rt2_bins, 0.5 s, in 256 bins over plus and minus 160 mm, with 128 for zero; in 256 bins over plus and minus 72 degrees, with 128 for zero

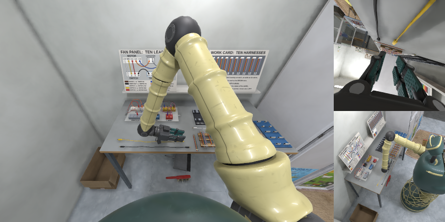R 519 -247 64, -26 -91 -32, 96 -27 0, 30. Base. Head -18 40. Camera 131 -27 638, 73 -24 -64, -31 -95 0

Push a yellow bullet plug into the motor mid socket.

0 128 130 102 127 128 124 210 128 128 128 128 128
